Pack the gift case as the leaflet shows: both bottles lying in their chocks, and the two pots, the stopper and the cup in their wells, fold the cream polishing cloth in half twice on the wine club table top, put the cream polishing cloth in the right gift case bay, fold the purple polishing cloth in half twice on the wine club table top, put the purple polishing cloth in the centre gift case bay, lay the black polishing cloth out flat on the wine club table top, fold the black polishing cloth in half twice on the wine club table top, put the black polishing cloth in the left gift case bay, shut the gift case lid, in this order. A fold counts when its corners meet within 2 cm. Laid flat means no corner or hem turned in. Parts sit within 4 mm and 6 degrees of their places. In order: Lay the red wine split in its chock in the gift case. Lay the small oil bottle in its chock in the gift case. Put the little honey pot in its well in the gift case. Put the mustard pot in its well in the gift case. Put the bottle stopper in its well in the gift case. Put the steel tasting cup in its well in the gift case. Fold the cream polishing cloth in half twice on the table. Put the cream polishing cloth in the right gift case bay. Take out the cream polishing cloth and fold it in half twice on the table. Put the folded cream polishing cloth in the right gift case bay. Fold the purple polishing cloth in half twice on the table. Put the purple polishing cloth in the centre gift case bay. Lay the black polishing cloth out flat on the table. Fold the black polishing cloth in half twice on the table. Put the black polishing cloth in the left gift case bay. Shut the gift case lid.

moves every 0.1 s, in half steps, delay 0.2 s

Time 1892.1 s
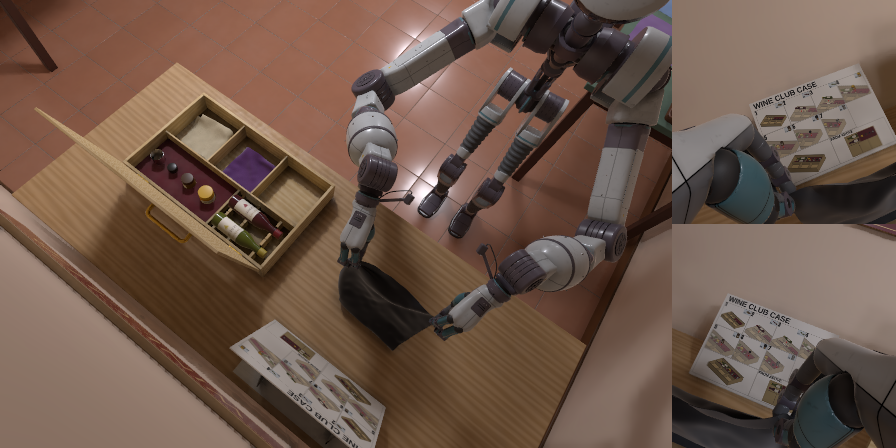C566 R536787349507594467442477422000t521550651i529568654m506567653e552786494 L590787308465594497557524578000t521448653i530432654m506433654e721790371

R524536534498500501500 L524536534
R526538533498500501500 L524536534498500501500
R523534533498500501500 L525536531498500501500
R526534533497500502500 L525536531497502502500
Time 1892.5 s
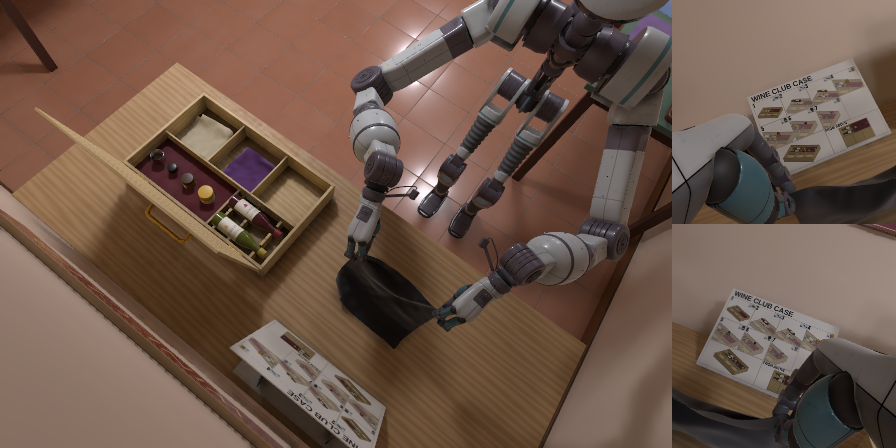C566 R542794356506593465442474423000t521550651i529568654m506567653e552792503 L595794315464593495557526578000t521448653i530432654m506433654e729797375

R526532533497500502500 L524534534497502502500
R526530533495500503500 L524530534495500503500
R522528531495500503500 L523528533495500503500
R525530531495498503500 L523530533495500503500t501496499
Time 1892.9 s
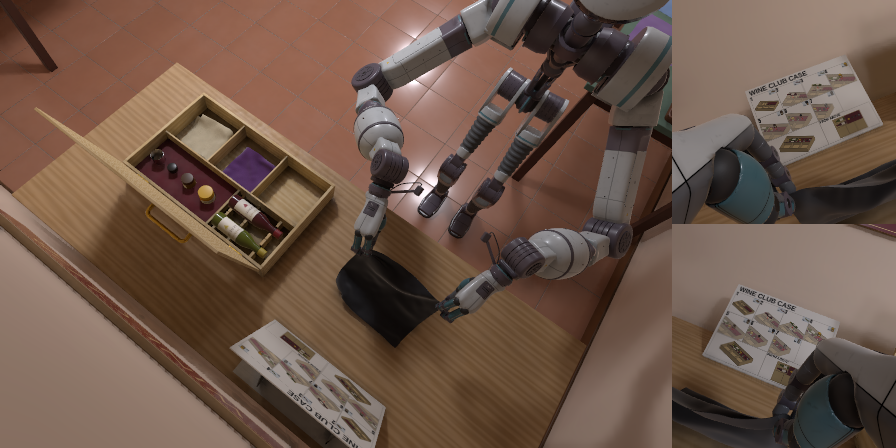C566 R547801362504593463442472423000t521550651i529568654m506567653e553797512 L600801322463592493557529577000t521448653i530432654m506433654e737804379

R523528533495500503500 L524528530495500503500
R522528534493500505500e508518546 L525530531495500503500e542522524
R523528535493500505500e509516547 L525530531493500505500e543520526
R524528534493500505500 L523530533493500505500
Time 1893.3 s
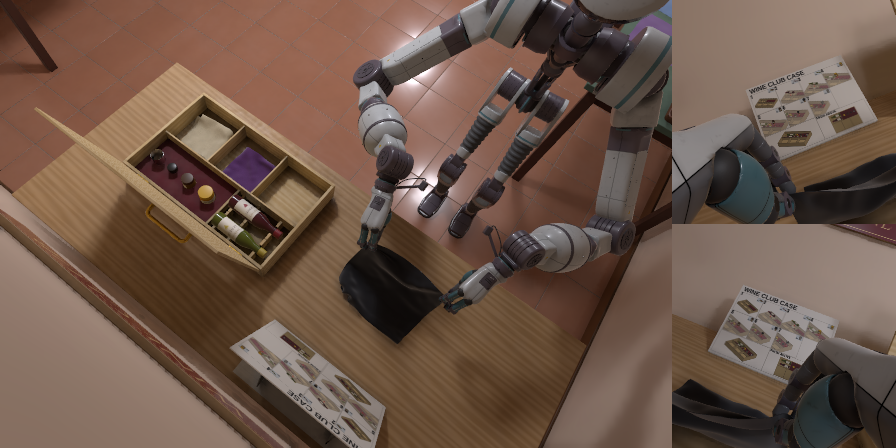C566 R551807369502591459444467424000t521550651i529568654m506567653e556802521 L605807328460591489556533576000t521448653i530432654m506433654e745809385

R525528531495500503500 L525530531495500503500i500504499
R524530527495500503500 L526530533495500503500i500503499
R524530527495500503500 L524530534493500505500
R524532530493500505500 L523530535493500505500i500503499
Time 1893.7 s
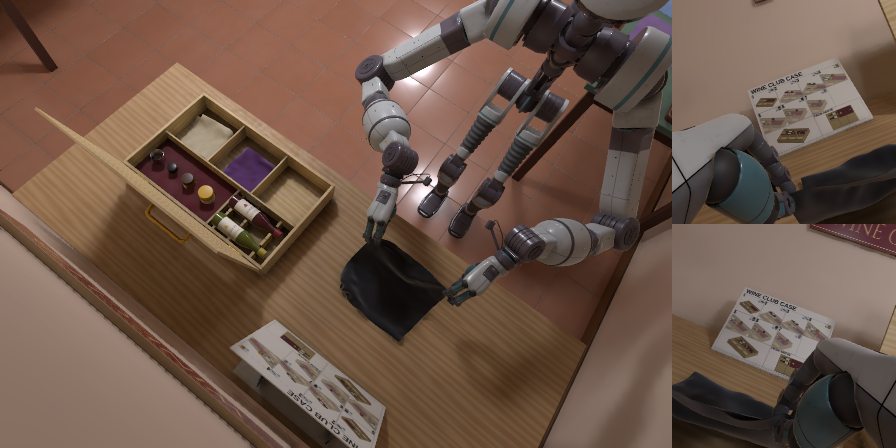C566 R556812376498589455445462426000t521550651i529568654m506567653e558806530 L610813335457589485555538575000t521448653i530432655m506433654e753814390

R524530530492500506500 L522530534493500505500
R522530531493500507500 L522530531492500506500
R522528531493500507500 L522530531493500507500
R522528531492500506500e522518545 L521530529493500507500
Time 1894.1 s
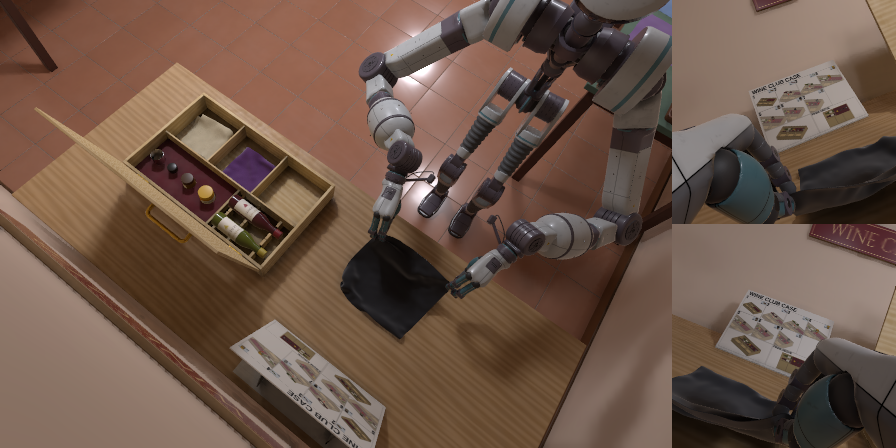C566 R561818381496587451446457428000t521550651i529568654m506567653e563811539 L615819341454587481553544573000t521448653i530432655m506433654e761819398

R524530530492500506500 L520528532492500506500
R524530530490500507500 L519526531490500507500e531520544
R522528528490500507500 L519524531490500507500
R521526527492500506500 L520524528492500506500t501495498i500504498m500501499
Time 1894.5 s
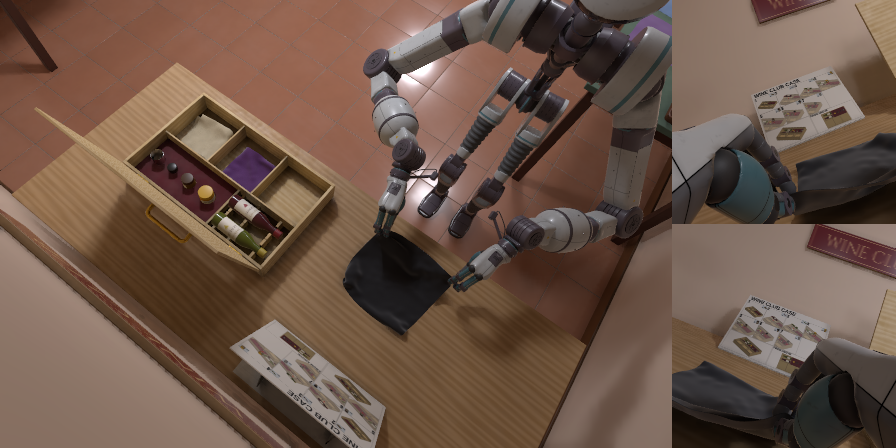C566 R565824388492584446448450431000t521550651i529568654m506567653e568815548 L619824347450584477551550570000t521448653i530432655m506433654e768824407

R517522524492500506500 L519524526492500506500t501496499i500503499m500501500
R515522521492500506500 L515522521492500506500
R514518520492500506500 L514518520492500506500i500504499
R513516518492500506500 L513514518492500506500
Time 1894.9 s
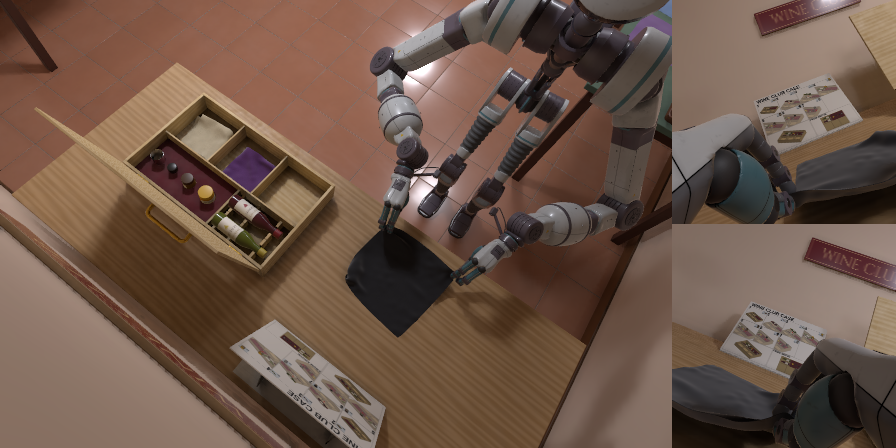C566 R569829393488580441451444434000t521550651i529568654m506567653e575820556 L623829353446580472549557567000t521448652i530432654m506434654e773827417

R514516520492500506500 L513516518492500506500
R514516520492500506500 L514516517492500506500
R513514518492500506500 L514516517492500506500i499504499
R512512514495500506500e528512519 L510514515493500505500
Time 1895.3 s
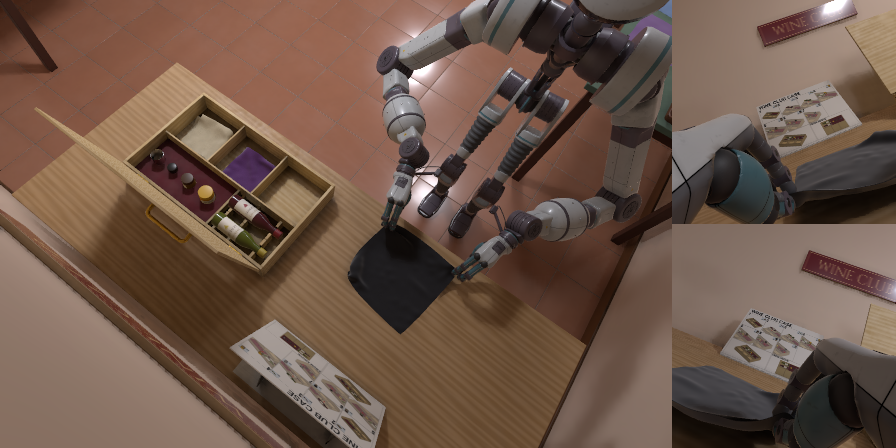C566 R572832397485576436453438437000t521550651i529568654m506567653e583824562 L626832357443576467546562563000t521448653i530432655m506434654e777831426

R507508510496500505500 L507510510495500503500
L502504503
hold
hold
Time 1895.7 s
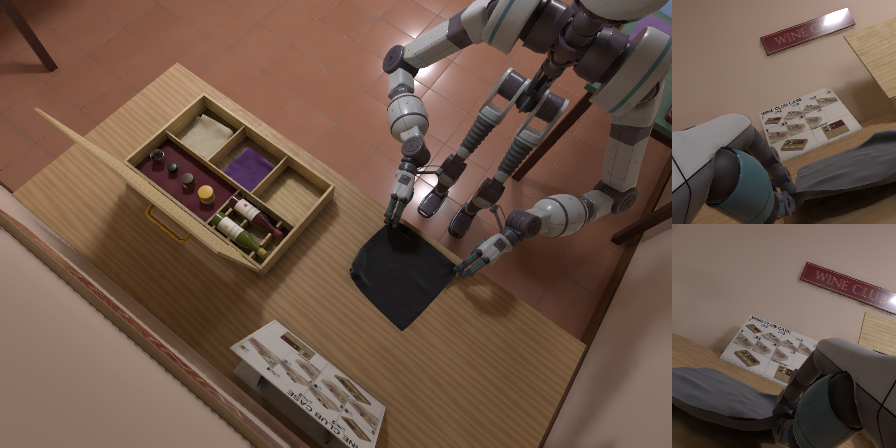C566 R574834400482572433456433440000t521550651i529568654m506567653e589827566 L628834360441572464544567560000t521448653i530433655m506434654e778833434

R500502500
hold
hold
R498490497500500497500 L498492497502500499500
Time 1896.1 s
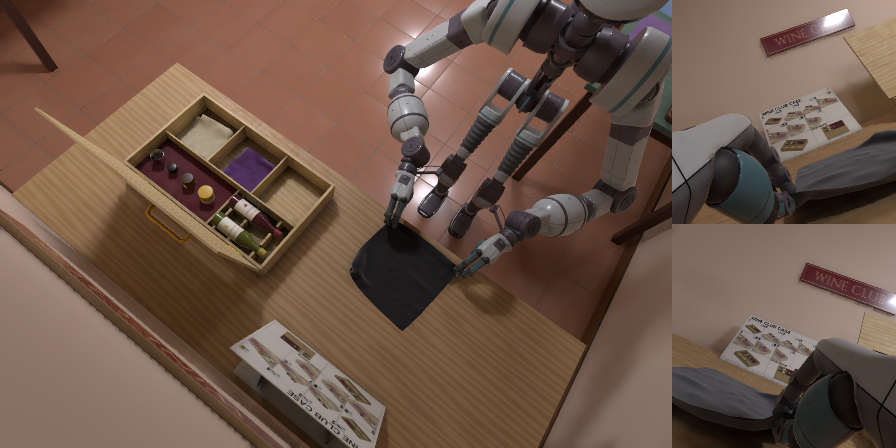C566 R574834400482572433456433440000t521550651i529568654m506567653e589827567 L628835360441572464544567560000t521448653i530433655m506434654e778834435

R494482492504500495500 L494482492503500498500
R492470489507500495500 L494470487507500495500t501495499m500501500e497480451
R489466488508500494500 L491466487508500494500e496476442
R488460486508500494500 L490460485508500494500e492476440
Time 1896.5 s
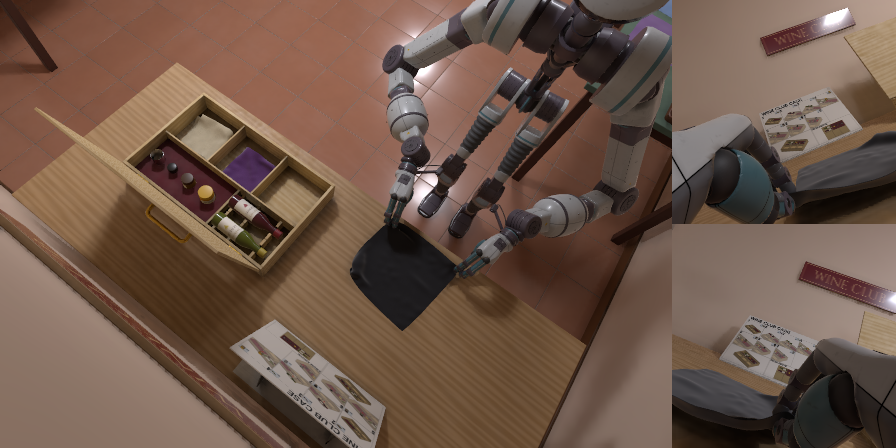C566 R574833399483573434455434439000t521550651i529568654m506567653e587826566 L628833359441572464545566560000t521448653i530433655m506434654e778833432

R488462486508500494500 L489462488508500494500i500505498e489478444
R490462485508500494500 L491460487508500494500
R488462484508500494500 L491460487508500494500
R488460484508500494500 L488460486508500494500
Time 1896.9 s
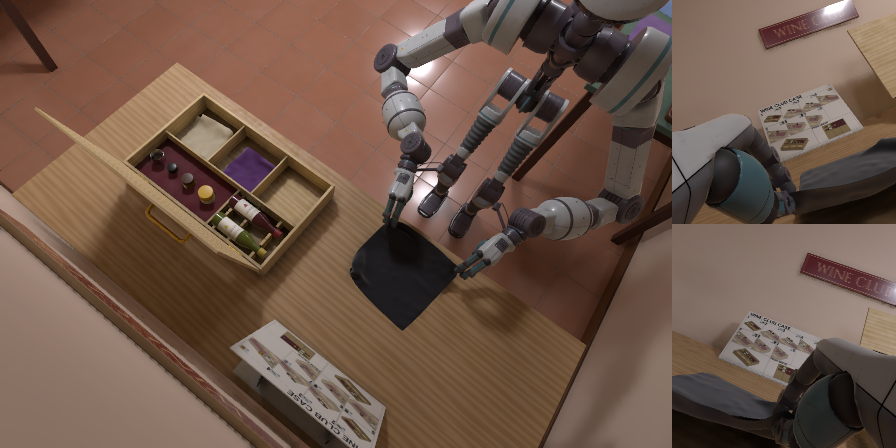C566 R572826397486577438452440436000t521550651i529568654m506567653e577821561 L626826356444577468547561564000t521448653i530432655m506435654e777828421

R487460485508500494500 L487460485508500494500
R487458482508500494500 L487458482510500493500
R486456480509500491500e459468460 L486458480509500491500
R485454476510500490500e456464455 L484456477509502491500t501494498i500506498m500501499
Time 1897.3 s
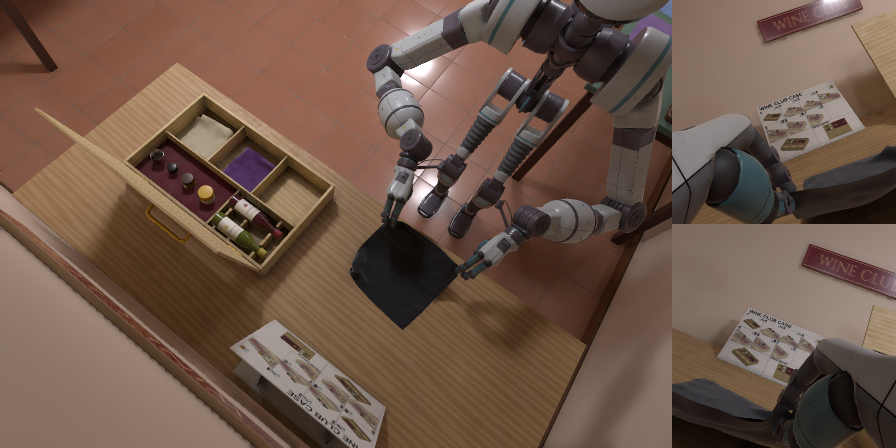C566 R569818394489581442450445433000t521550651i529568654m506567653e570816554 L623818354447580472549555568000t521448653i530432655m506435654e773824411

R483452476511500492500 L483454476511502492500t501495499i500505499
R481454474511500492500 L483452476511500492500t501494498i500506498
R480452475511500492500 L483450476511500492500t501493498e461466445
R480452475511500492500 L483450476511500492500t501494498e460464447
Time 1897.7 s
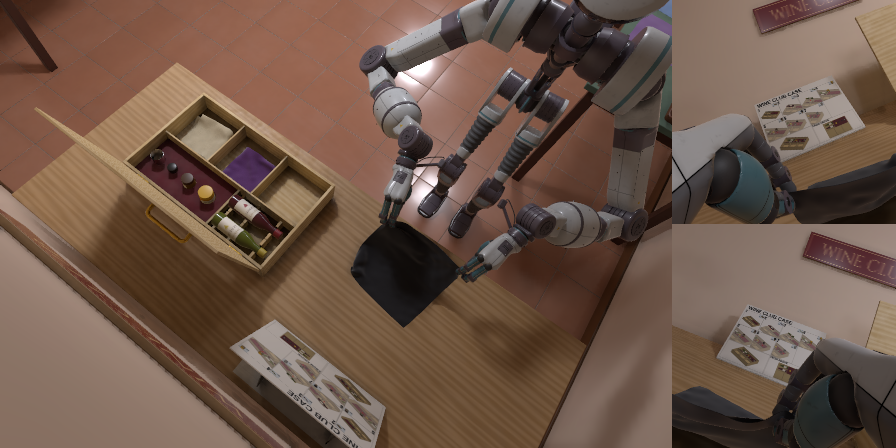C566 R567809389494585448447453430000t521550651i529568654m506567653e562810545 L620809350452585478552548571000t521447653i530432655m506435654e766819400

R480452475511498492500 L483450473511500492500t501495498e459464448
R483456476511498492500 L481452474511500492500i499505498e456466455
R483456476511500492500 L481454474511500492500
R481454477510500493500 L480452475511500492500
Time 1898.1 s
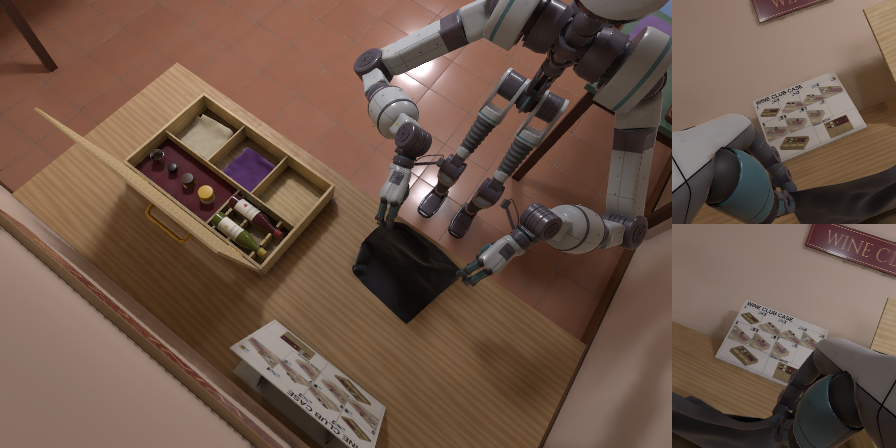C566 R563799384499589455445462426000t521550651i529568654m506567653e556804534 L617799345457589485555539574000t521447653i531433655m506435653e758812390

R482456478510500493500 L483458476511500492500
R481458479510500493500 L485460479510500493500i500505499
R482456478510500493500 L484460482508500494500
R482458478510500493500 L484462482510500493500
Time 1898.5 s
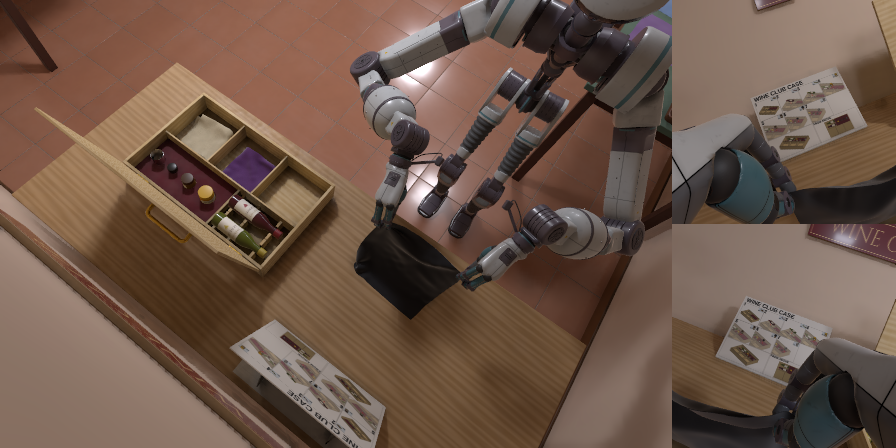C566 R559791380504592462443471423000t521550651i529568654m506567653e552798524 L613791340462592493557529577000t520447653i530433655m506435653e748805381

R484458477509500491500 L485462479510500493500
R485460479510500493500 L485462479510500493500
R485462479510500493500 L485460479507500493500
R485460479508500494500 L485460479507500493500
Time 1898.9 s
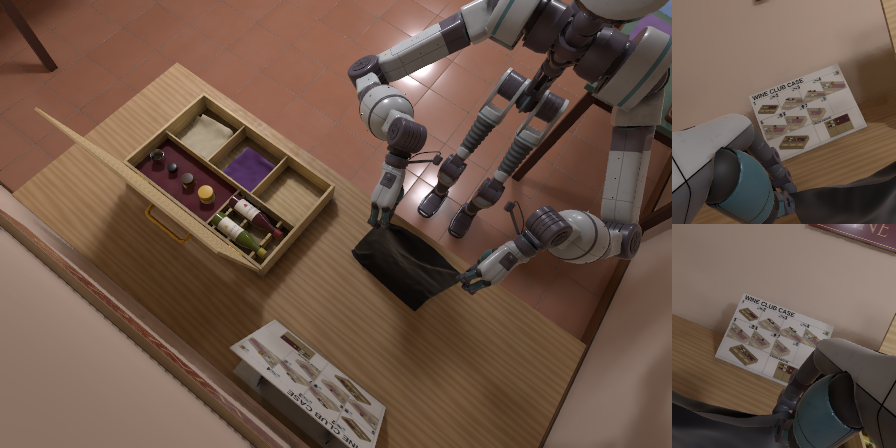C566 R556782376509594468442479422000t521550651i529568654m506567653e549792514 L610783336467594499558521579000t520448653i530433655m506435653e740799376

R484462482508500494500 L485462479510500493500
R486462483508500494500 L485462479510500493500
R487464485510500493500e491464463 L486462480508500494500
R488464486508502494500e491464467 L490464483508500494500
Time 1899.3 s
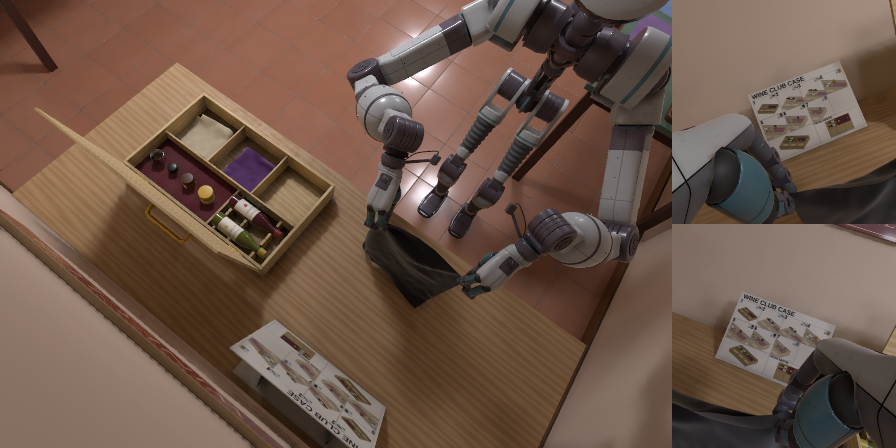C566 R553774372514596474441487420000t521551651i529568654m506567653e547785505 L608775332471596505559513580000t520448653i530433655m506435653e732792371

R491466487508500494500 L492466489508500494500
R492466489508500494500 L495464489507500495500
R490466490507500495500 L493468490507500495500
R493474493505500497500 L494476492504498495500
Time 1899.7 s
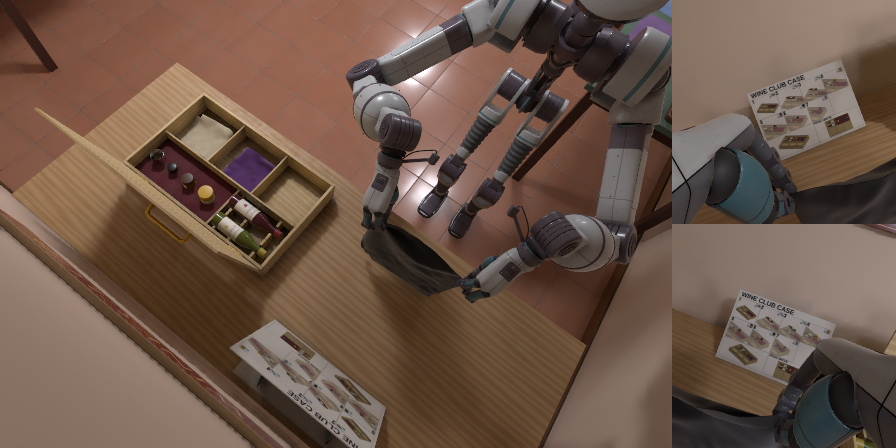C566 R551767369518596480440495420000t521551651i529568654m506567653e546778498 L605768329476596511559505580000t520448653i530433655m506435653e724785367

R495482496503500498500 L494484495502500496500
L496494498502500499500
L499496498
R502500499
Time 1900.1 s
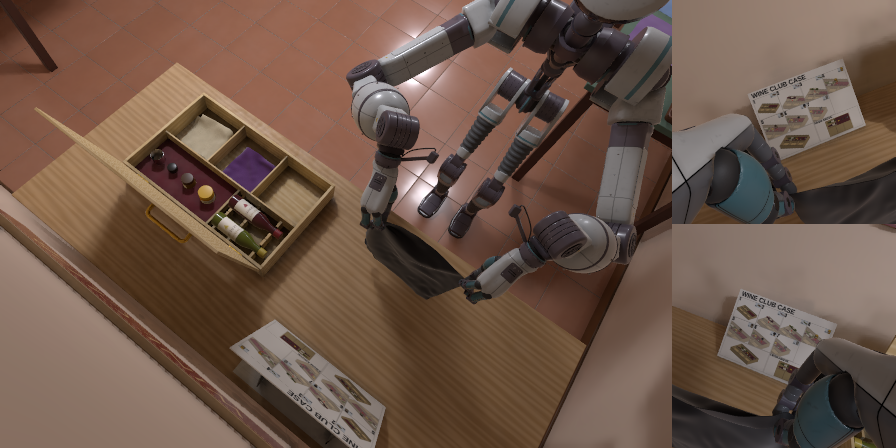C566 R549762368521596484440500420000t521551651i529568654m506567653e546774493 L604763327479597515559501581000t520448653i530433655m506435653e720780365

hold
hold
hold
hold
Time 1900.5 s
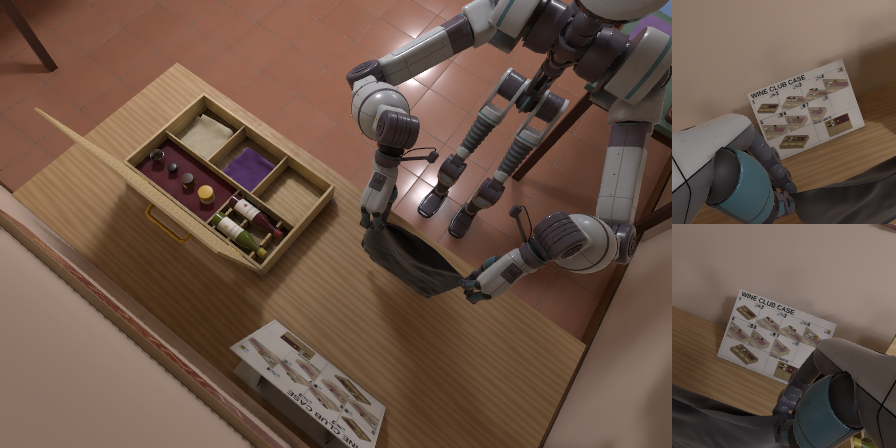C566 R549762367521596484440500420000t521551651i529568654m506567653e546774493 L604762327479597515559501581000t520448653i530433655m506435653e720779365

hold
hold
hold
hold
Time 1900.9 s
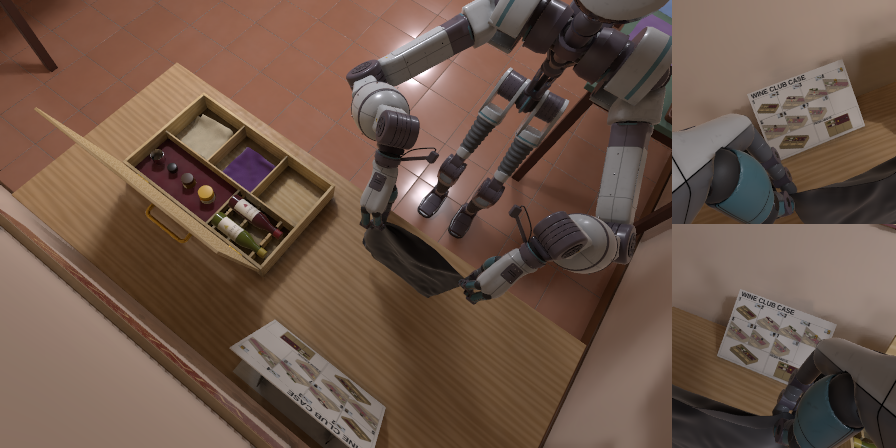C566 R549762367521596484440500420000t521551651i529568654m506567653e546774493 L604762327479597515559501581000t520448653i530433655m506435653e720780365

hold
hold
hold
hold
hold
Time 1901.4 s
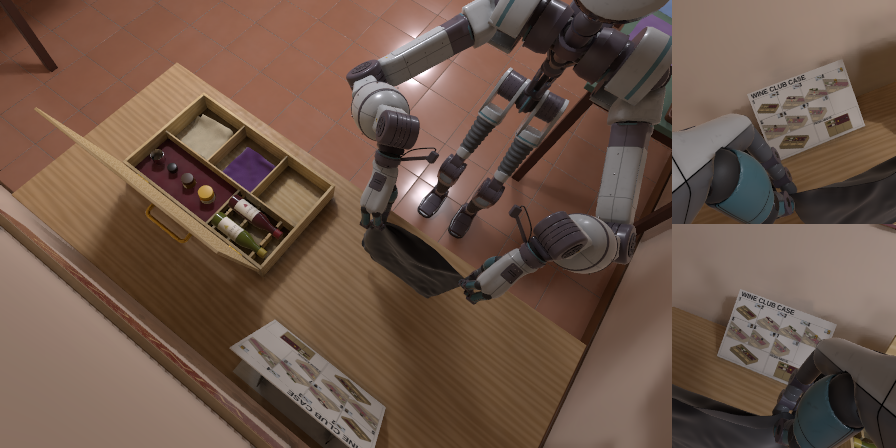C566 R549762367521596484440500420000t521551651i529568654m506567653e546774493 L604762327479597515559501581000t520448653i530433655m506435653e720780365

hold
hold
hold
hold
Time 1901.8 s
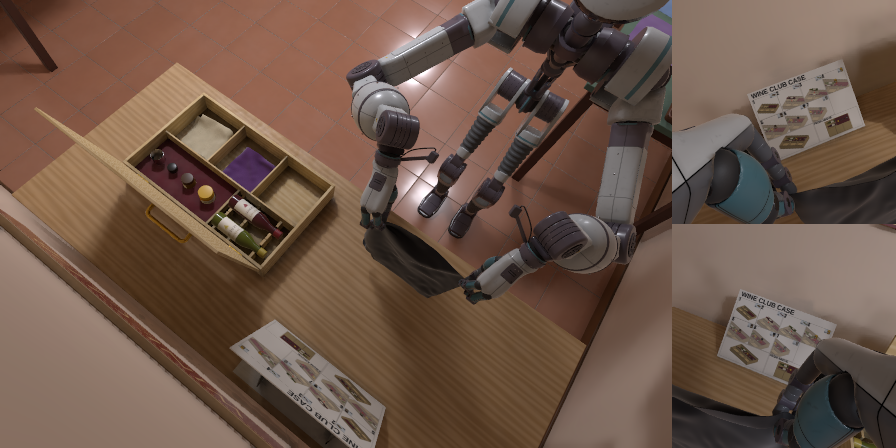C566 R549762367521596484440500420000t521551651i529568654m506567653e546774493 L604762327479597515559501581000t520448653i530433655m506435653e720780365

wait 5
R507500510 L507498510
R515502521498500501500 L517496520
R525502531 L525496531500500503500
R528502536496500501500 L528494539498500504500e534514503
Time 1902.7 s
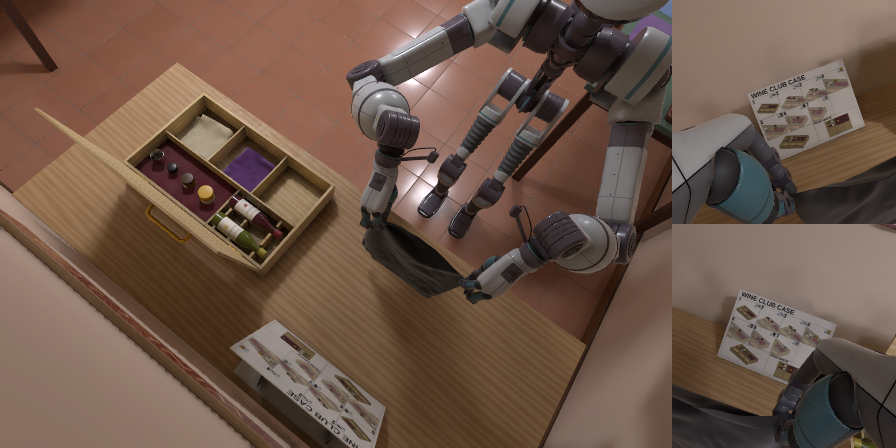C566 R550762368521596484440500420000t521551651i529568654m506567653e546774493 L604762328479597515559501581000t520448653i530433655m506435653e720780365

R531502540496500501500 L529496541498500504500
R529504541496500501500 L528496539498500504500
R529504541496500501500 L527498538498500504500t502493498i499506498
R528506539497498502500 L529500538497500502500t501494498i499505498
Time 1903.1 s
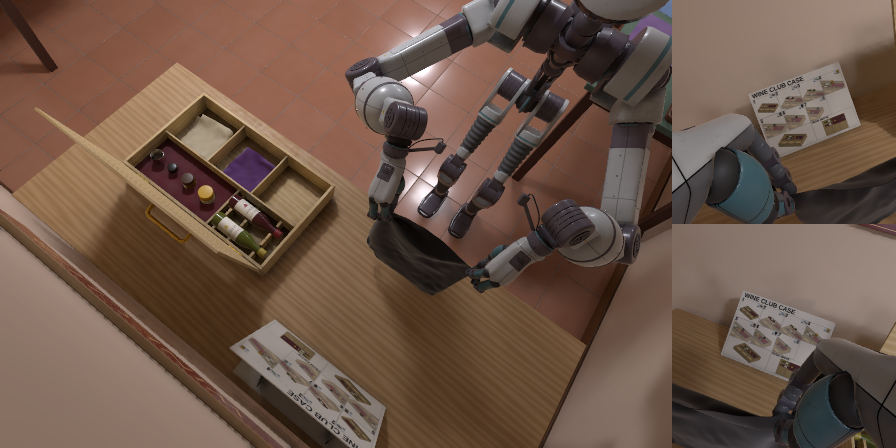C566 R555762375520596481440497420000t521551651i529568654m506567653e545778499 L610761335476596513559503581000t520448653i530433655m506435653e726782366

R529504538497498502500 L531498540497502502500t501495499
R529502538496500501500 L531498540500502503500i500504498
R529504538497500500500 L532496538500500503500t502494498i500505498
R528504539497500500500 L531498537498500504500
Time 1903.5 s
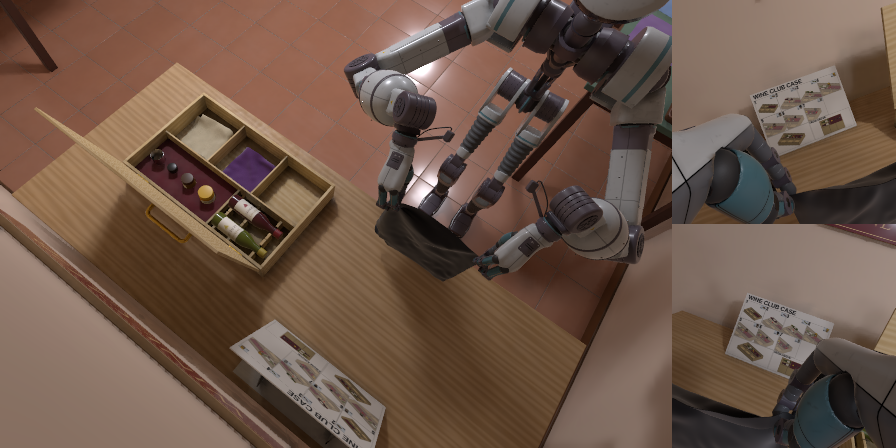C566 R561763383518596478441493420000t521551651i529568654m506567653e545781507 L616761343474596511559507580000t520448653i530433655m506435653e732786368

R527508538497498502500e495506538 L528500536498500504500t502496498i500505498
R525508536497498502500 L524504534498500504500t502494498i500506498
R524508534496500501500 L523504533497500502500t502495499i500505498
R522510531496500501500 L522508531497502502500
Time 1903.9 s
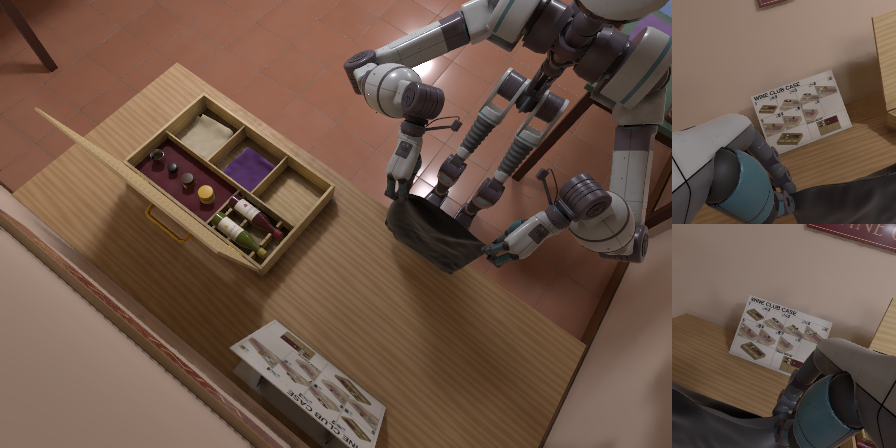C566 R567764391517595475441490420000t521551651i529568654m506567653e544784514 L622760351470595509559510580000t520447653i530433655m506435653e738790369

R521510529494500502500 L522510531497502502500
R521510529495500503500 L522508531498500504500t501496499
R522512531497500502500 L521508529498500504500
R524512530497498502500 L521508529496500505500
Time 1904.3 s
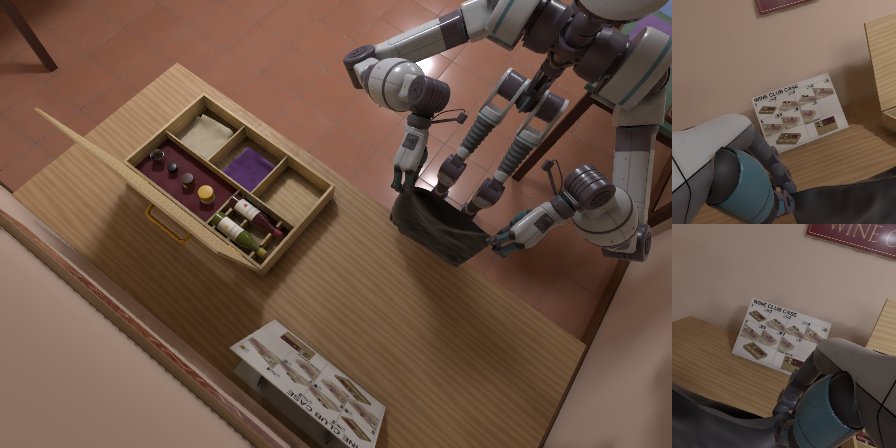C566 R572766397516594471441486421000t521550651i529568654m506567653e544786522 L626762357468595507559514580000t521447653i530432655m506435653e744793372

R524512530497498502500 L522510528495500503500
R522512528494500502500 L522508528497502502500
R518510522 L518506522498502501500
R510506515498500501500 L510504515498500501500
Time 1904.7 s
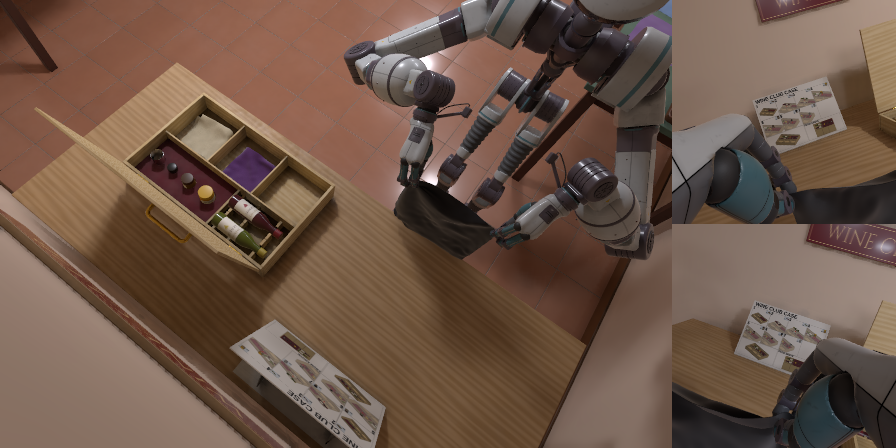C566 R576768403514594468442482421000t521550651i529568654m506567653e545788528 L631763363465594504558519579000t521447653i530432655m506435653e750796375

R505502507 L505502507
hold
hold
hold
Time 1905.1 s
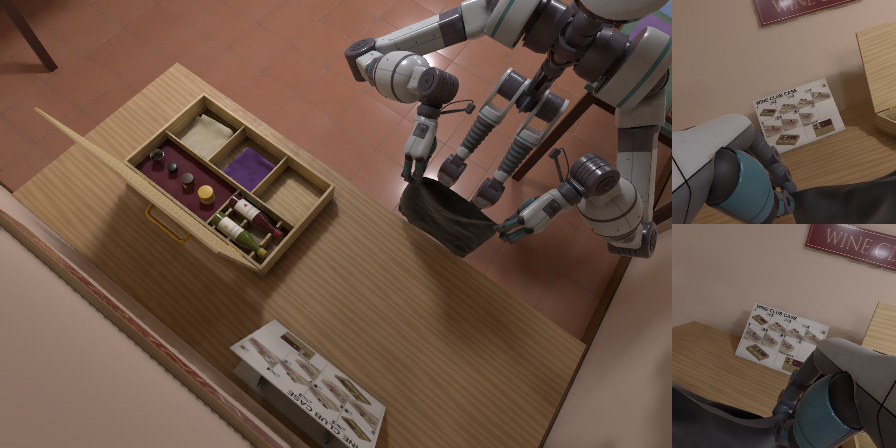C566 R579769407513593466442480421000t521550651i529568654m506567653e546790532 L633764366464593502558520579000t521447653i530432655m506435653e753797376

hold
hold
hold
R495510496500500497500 L497508495503500500500
